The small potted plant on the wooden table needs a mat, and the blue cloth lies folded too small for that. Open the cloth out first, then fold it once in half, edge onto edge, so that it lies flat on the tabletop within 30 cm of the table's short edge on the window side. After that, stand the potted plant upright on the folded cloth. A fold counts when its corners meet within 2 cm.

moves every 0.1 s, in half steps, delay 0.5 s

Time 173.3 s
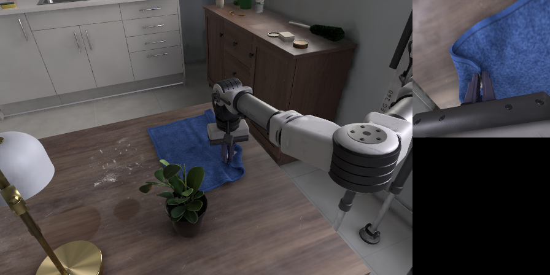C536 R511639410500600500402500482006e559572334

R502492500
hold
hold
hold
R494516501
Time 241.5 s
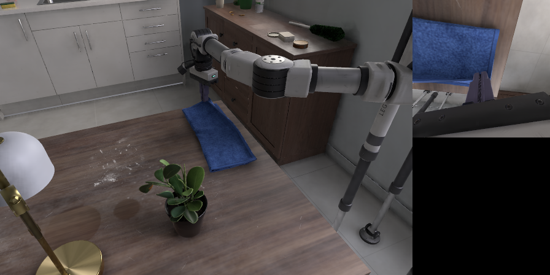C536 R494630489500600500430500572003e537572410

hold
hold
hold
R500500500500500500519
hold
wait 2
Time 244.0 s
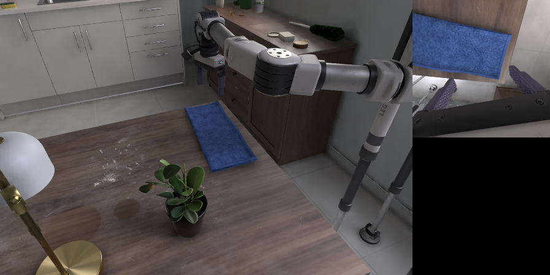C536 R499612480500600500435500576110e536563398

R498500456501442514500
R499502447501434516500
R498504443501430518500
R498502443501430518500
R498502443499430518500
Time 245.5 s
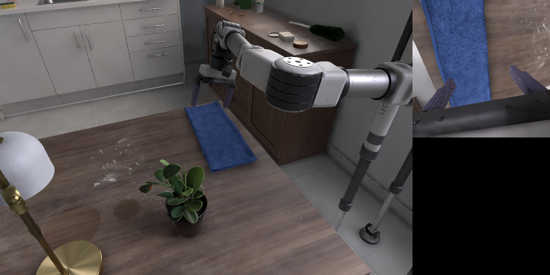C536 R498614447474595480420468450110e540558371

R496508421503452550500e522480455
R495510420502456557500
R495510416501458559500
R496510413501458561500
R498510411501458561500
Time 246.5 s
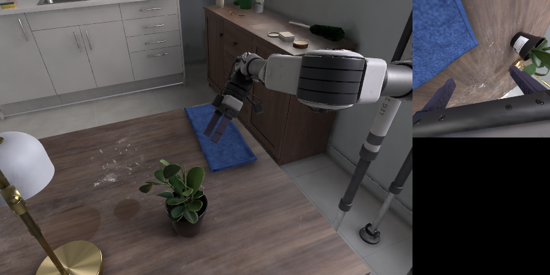C536 R497618403444563447536461415110e549549353

R504508442501472536500e494504509
R503506461498482525500e494502511
R502502479498490513500
hold
hold
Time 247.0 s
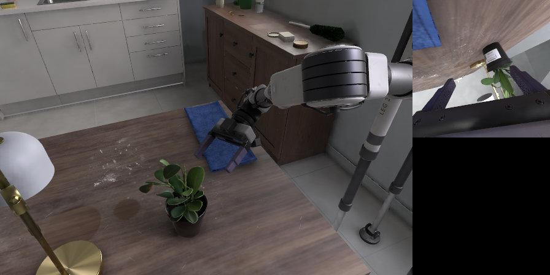C536 R498621382441535427574488434110e548548353

hold
R491508483
R479516465
R468522449
R463522444
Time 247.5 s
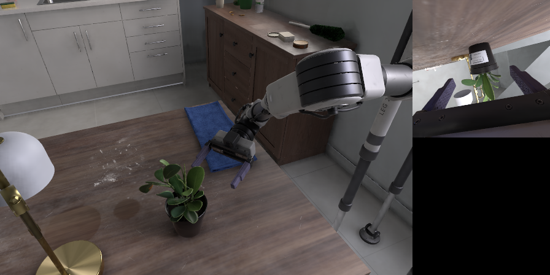C536 R499622375445526420582500443110e547549355

R466520447
R471514452
R472510458
R472508460
R473508462
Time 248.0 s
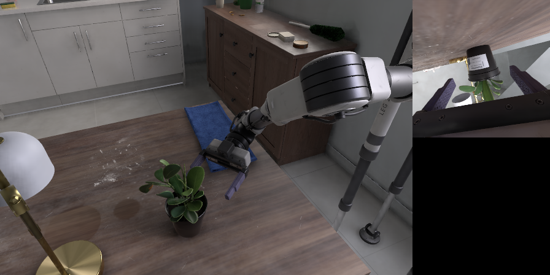C536 R493626365445526420582500443110e549550351

R475506462
R475504464
R478504469
R489504482
hold
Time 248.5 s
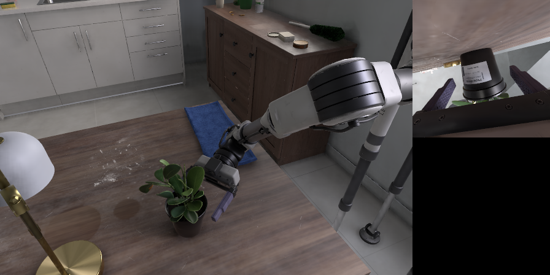C536 R485628354445526420582499443110e552550347

R500498500
R500498500500500500496
R500500500
hold
hold
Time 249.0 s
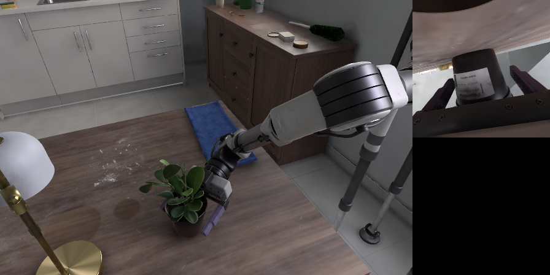C536 R481629347445526420582500443110e553551344

hold
R500500500500500500496
hold
R500500500500500500496
hold
R500500500500500500496
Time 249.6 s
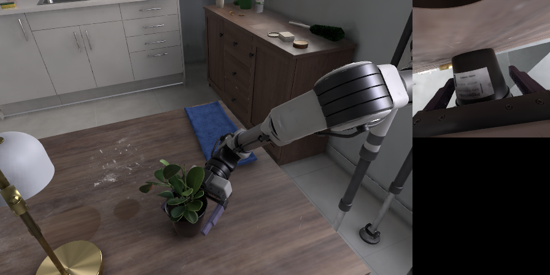C536 R481629347445526420582500443106e553551344

hold
R500500500500500500496
hold
R500500500500500500496
hold
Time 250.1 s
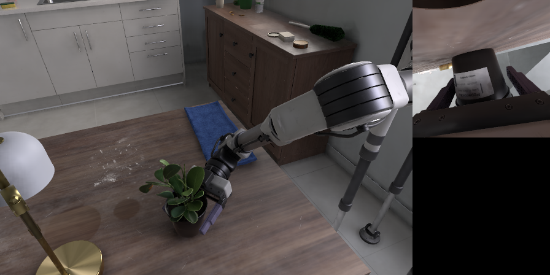C536 R481629347445526420582500443094e553551344

R500500500500500500496
hold
R500500500502500500496
hold
R500500500500500500496
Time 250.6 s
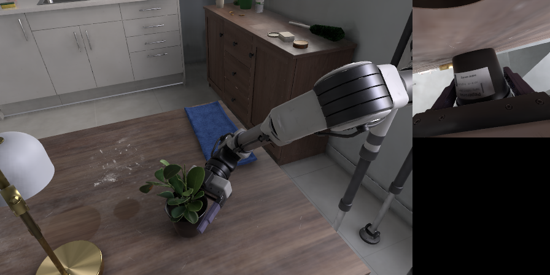C536 R481629348445526420582500443086e553551344

R500498502
R503486504e501486504
R505470507e503476506
R506458511e509466502
R508456511500500502505
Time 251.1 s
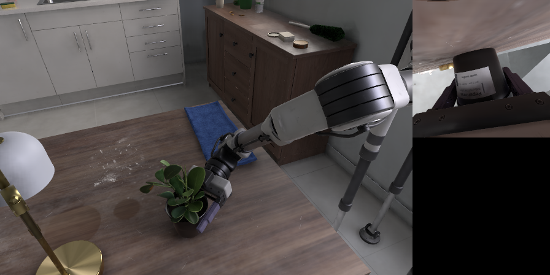C536 R481629347445526421582500443083e553551344

R506462511
R505470507e509490492
R503482506e506500491
hold
hold
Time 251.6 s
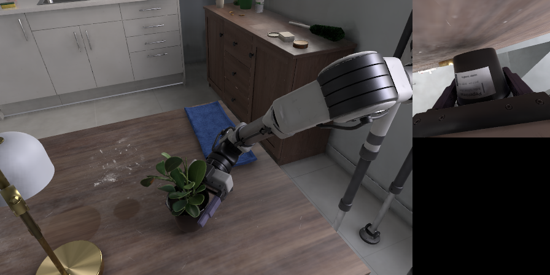C536 R482623349445526421582500443083e555545345

hold
R504498524500502500500
R509498549500504500500
R512498577500508500500
R515498591500510500500
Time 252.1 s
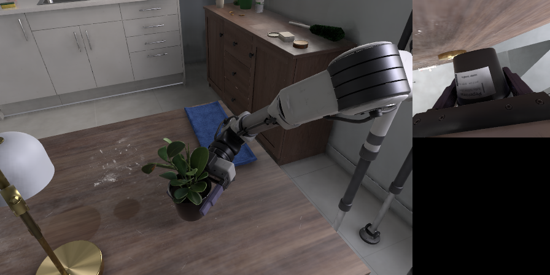C536 R483618351445526421582500443083e556543343

R518498600500510500500
R519498602500510500500e467512555
R519498604498510500500e468510557
R519496604500512500500e470516558
R519498604500510500500e472514558
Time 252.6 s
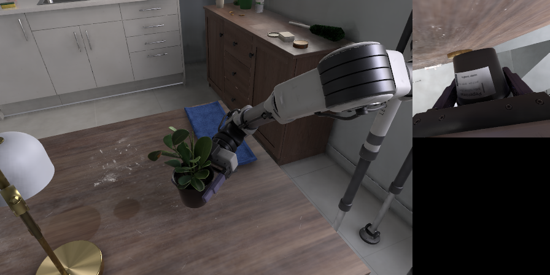C536 R485618365441526424579500439083e552545349

R519498604500510500500e472512570
R517498607500512500500e477494584
R519498604500512500500e481492587
R519498604500510500500e484502578
R519498604500510500500e485514576
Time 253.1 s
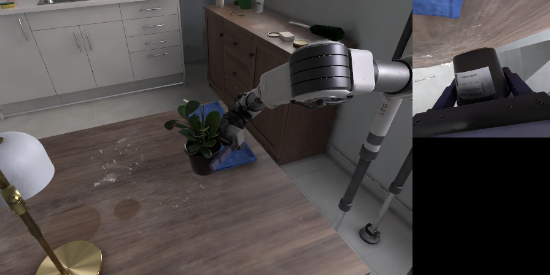C536 R491617396433526430572500431083e544548363

R519498604500512500500e490510581
R519498602500512500500e497500586
R518498596500510500500e501500583
R516500587500508500500e503502575
R512506567500508500500
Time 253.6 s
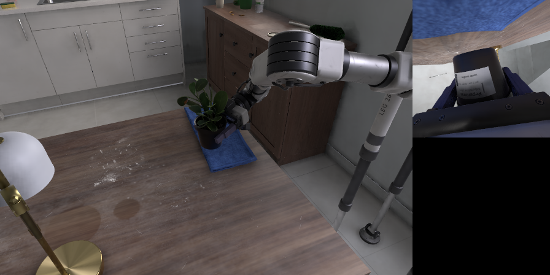C536 R495617421427526437566500425083e539549385

R508512545500506500500
R504518524
R502524512
R501526504
R500524502
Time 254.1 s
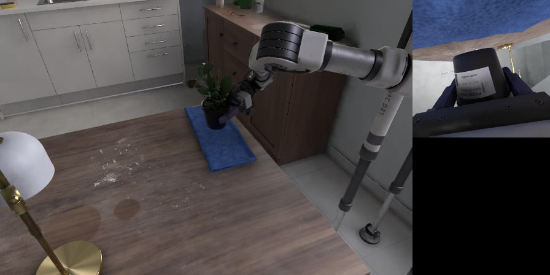C536 R499618445422526443559500419083e539550405

R502524500
R502524500
R500514500
hold
hold
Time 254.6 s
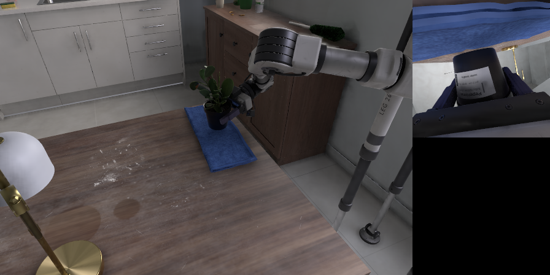C536 R500624448421526444558500419083e538555409

R500500500500500500527
hold
hold
hold
hold
hold
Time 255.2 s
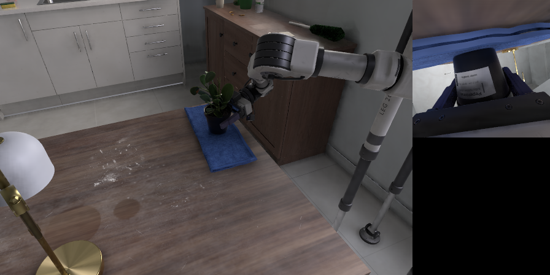C536 R500627448421526444558500419083e538558409

R504500501
R521498513e506488521
R540494527e512480543
R552492537e519470560
R556490541e524468567
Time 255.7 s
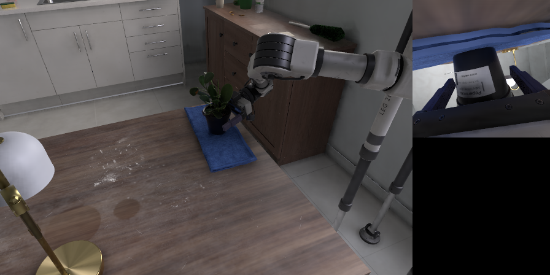C536 R500627448421526444558500419110e538558409

R560484542e531464570
R563476543e534460563
R563464545e537454558
R563454545e540450554
R552458537e539456546
